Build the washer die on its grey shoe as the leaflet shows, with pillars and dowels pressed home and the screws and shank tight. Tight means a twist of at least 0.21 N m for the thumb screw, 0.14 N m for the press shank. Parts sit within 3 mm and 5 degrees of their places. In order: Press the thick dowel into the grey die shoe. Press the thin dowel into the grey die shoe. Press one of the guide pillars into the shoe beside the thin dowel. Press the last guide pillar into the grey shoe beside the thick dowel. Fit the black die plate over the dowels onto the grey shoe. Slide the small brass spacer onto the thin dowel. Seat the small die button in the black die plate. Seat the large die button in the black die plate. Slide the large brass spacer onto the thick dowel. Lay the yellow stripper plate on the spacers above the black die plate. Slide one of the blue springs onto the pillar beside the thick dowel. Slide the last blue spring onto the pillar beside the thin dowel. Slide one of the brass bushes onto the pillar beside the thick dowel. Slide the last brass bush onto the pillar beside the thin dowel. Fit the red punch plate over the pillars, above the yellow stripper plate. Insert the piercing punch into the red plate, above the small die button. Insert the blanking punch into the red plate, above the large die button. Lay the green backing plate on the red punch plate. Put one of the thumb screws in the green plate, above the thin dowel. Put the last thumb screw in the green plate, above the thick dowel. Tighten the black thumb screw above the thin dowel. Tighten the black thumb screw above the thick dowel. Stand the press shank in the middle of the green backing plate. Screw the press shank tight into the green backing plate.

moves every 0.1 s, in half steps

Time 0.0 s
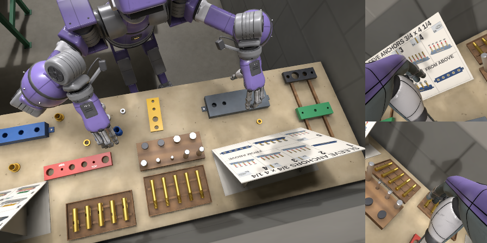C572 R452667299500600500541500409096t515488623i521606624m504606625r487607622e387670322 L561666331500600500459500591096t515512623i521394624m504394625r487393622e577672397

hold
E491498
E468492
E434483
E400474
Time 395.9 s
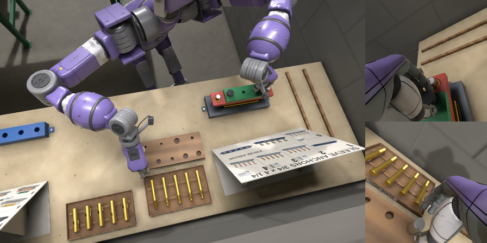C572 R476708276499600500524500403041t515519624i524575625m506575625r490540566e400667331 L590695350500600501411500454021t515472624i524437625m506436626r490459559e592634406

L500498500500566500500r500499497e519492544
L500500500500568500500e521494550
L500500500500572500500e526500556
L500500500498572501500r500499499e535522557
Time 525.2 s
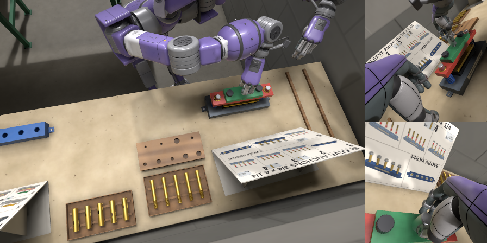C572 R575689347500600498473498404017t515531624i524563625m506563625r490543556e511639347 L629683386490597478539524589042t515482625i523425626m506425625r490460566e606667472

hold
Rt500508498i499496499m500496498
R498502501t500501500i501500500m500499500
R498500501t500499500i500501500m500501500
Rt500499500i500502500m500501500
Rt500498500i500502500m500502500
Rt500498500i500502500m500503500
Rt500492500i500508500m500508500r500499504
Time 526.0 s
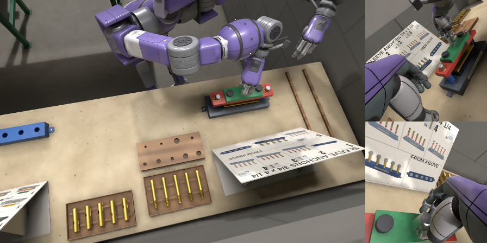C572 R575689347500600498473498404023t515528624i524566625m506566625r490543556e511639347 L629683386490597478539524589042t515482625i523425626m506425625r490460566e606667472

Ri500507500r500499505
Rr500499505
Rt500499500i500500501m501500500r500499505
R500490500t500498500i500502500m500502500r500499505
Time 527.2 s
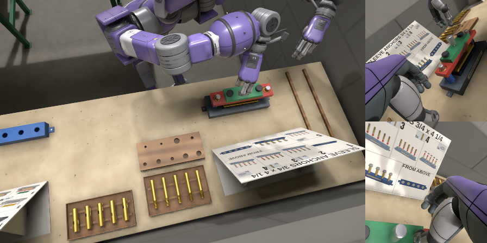C572 R566676342499600498480498402046t515517624i524577625m506578625r490541566e501631341 L629683386490597478539524589042t515482625i523425626m506425625r490460566e606667472

R408496452502480499500e394470438
R406496451503478501500e392488439
R404496447501478502500e388500443
R407498448501480502500e389508451
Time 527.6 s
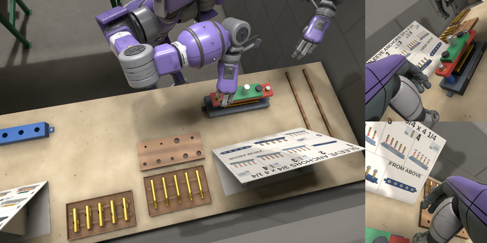C572 R549676333500600499494499400046t515517624i524577625m506578625r490541566e478628329 L629683386490597478539524589042t515482625i523425626m506425625r490460566e606667472

R407498448503482501500e388520456
R408500452503484501500e390530461
R406504453501484502500
R406504453499486503500
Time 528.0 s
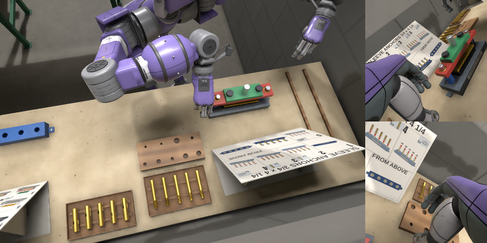C572 R528676322500600500508500400046t515517624i524577625m506578625r490541566e455633320 L629683386490597478539524589042t515482625i523425626m506425625r490460566e606667472

R405506453501486502500
R408506456500486500500
R410506456500488500500
R414504456501488502500
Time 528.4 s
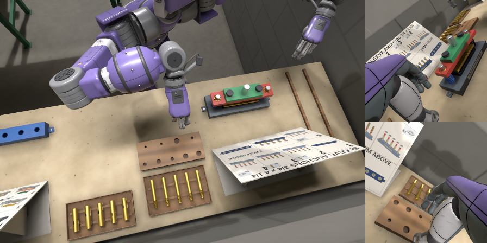C572 R508677312500600500518500402046t515517624i524577625m506578625r490541566e431642320 L629683386490597478539524589042t515482625i523425626m506425625r490460566e606667472

R427504462501490502500
R445502470500492500500
R464502480
R480502488500498500500
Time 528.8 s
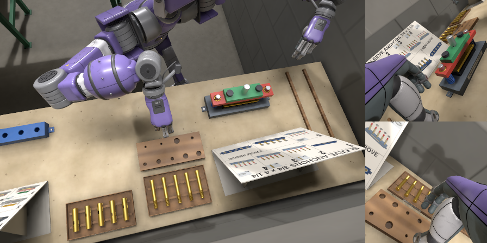C572 R496677306500600500524500403046t515517624i524577625m506578625r490541566e417650323 L628683386490597478539524589042t515482625i523425626m506425625r490460566e606667472

hold
R499500498
hold
hold
L497500497500496500500
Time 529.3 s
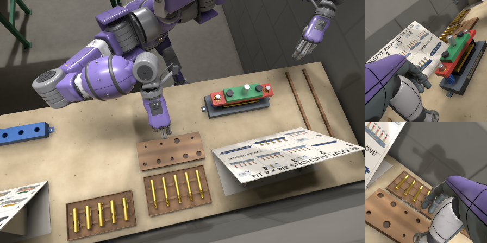C572 R495678305500600500524500403046t515517624i524577625m506578625r490541566e416650323 L629683386490597478539524589042t515482625i523425626m506425625r490460566e606667472

L493500492500492500500
L486500491503484501500
L480498486504476500500
L477494485507470502500
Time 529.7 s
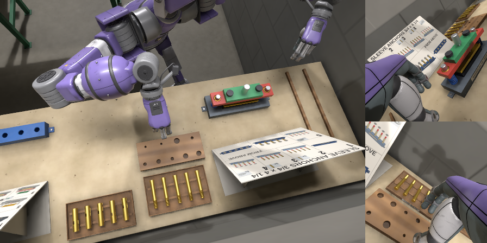C572 R495678305500600500524500403046t515517624i524577625m506578625r490541566e416650323 L626683384492597479529522593042t515482625i523425626m506425625r490460566e605667474

L476494482507466502500
L475494480507464502500
L473492480505464502500
L473492480505464502500
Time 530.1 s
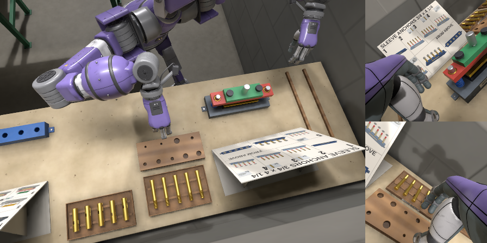C572 R495678305500600500524500403046t515517624i524577625m506578625r490541566e416650323 L621682380496598483505518598042t515482625i523425626m506425625r490460566e604667476

L472492479507464502500
L472494479507464502500
L472494479507462502500t500499500
L473494480505462502500e505484481
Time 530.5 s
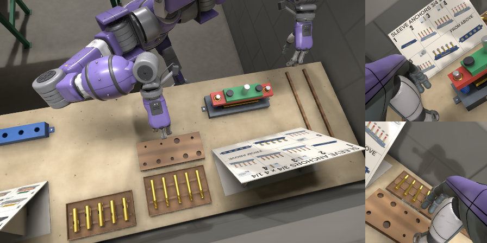C572 R495678305500600500524500403046t515517624i524577625m506578625r490541566e416650323 L616681376499599486482513598042t515482625i523425626m506425625r490460566e605666474

Re503504497 L473494480505464502500e508478477
L473494480507464502500
L473496480507464502500
L473496480507464502500
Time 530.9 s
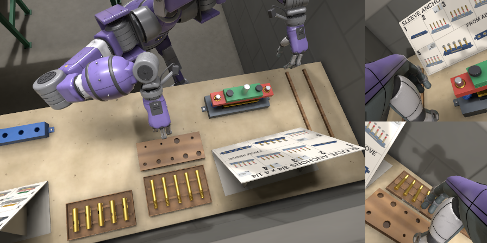C572 R495678305500600500524500403046t515517624i524577625m506578625r490541566e417651322 L610680372501600491455508589041t515481625i523425626m506425625r490460566e607662468

L473496480507464502500i500501500m500501500
L472494479507464502500
L473494480507464502500e505466447
L475494480507464502500e502462445
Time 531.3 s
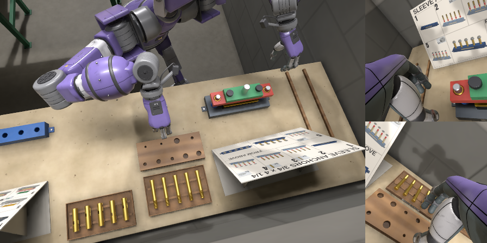C572 R495678305500600500524500403046t515517624i524577625m506578625r490541566e417651322 L605679368501600496433504574041t515481625i523426626m506426625r490460566e609656457

L476494482505464502500
L475496480505462502500
L475500480504462500500
L475500480502464499500
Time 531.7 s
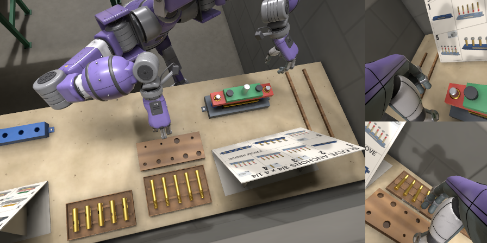C572 R495678305500600500524500403046t515517624i524577625m506578625r490541566e417651323 L600678365500600500416500554041t515481625i523426626m506426625r490460566e608650445

L476500482500464500500
L474500482500464500500
L474502482500464500500e485474444
L474502482500462500500e482474443
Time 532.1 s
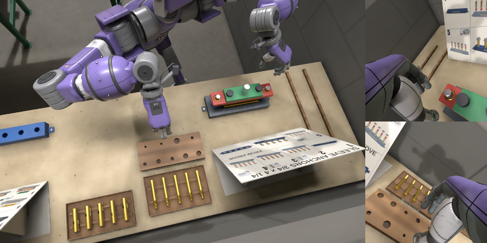C572 R495678305500600500524500403046t515517624i524577625m506578625r490541566e417651322 L594678361500600500405500530040t515481625i523426626m506426625r490460566e606645433

L476502482500462500500e480478443
L476502482502464499500e477476447
L476502482503464501500e472466451
L476500482500464500500e469458458
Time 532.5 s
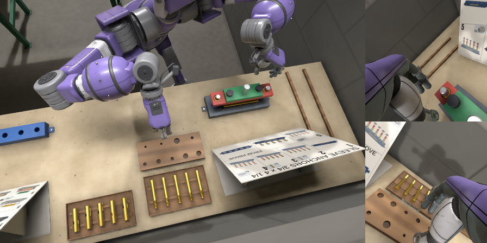C572 R495678305500600500524500403046t515517624i524577625m506578625r490541566e417651322 L590678358501600501400501507040t515481625i523426626m506426625r490460566e601639422

L476502482500464500500e465458460
L474502482500462500500e461462460
L474502482500462500500e459464460
L474502482500464500500e459468460
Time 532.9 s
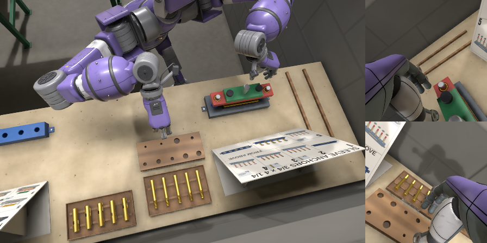C572 R495678305500600500524500403046t515517624i524577625m506578625r490541566e417651322 L585679354500600501402500480040t515481625i523426626m506426625r490460566e594631414

L473500480500464500500e459474460
L473502480500462500500e459478460
L476504482500464500500e460482464
L478504483500466500500e464484467
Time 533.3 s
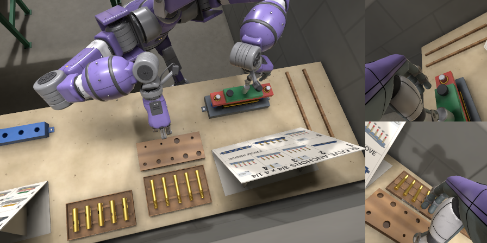C572 R495678305500600500524500403046t515517624i524577625m506578625r490541566e417651322 L579679350500600501411500455040t515481625i523426626m506426625r490460566e585627406

L479506485500470500500e469490469
L485510489500476500500e478498476
L492520495500482500500
L497528497500486500500
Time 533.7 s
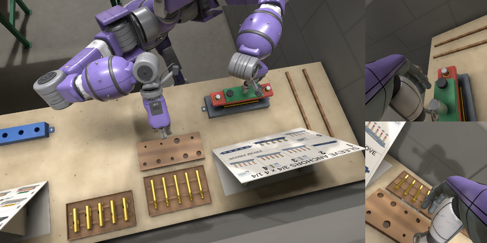C572 R495678305500600500524500403046t515517624i524577625m506578625r490541566e417651322 L575682347500600501422500437040t515481625i523426626m506426625r490460566e580626400

L497532499500488500500
L500532500500490500500
L501530502500490500500
L501520502
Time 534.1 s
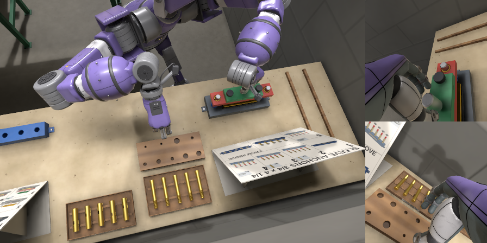C572 R495678305500600500524500403046t515517624i524577625m506578625r490541566e417651322 L575688347500600501428501431040t515481625i523426626m506426625r490460566e581629398

hold
hold
Lt500498500i500502500m500501500
Lt500493500i500507500m500506500
Lt500488500i500512500m500512500
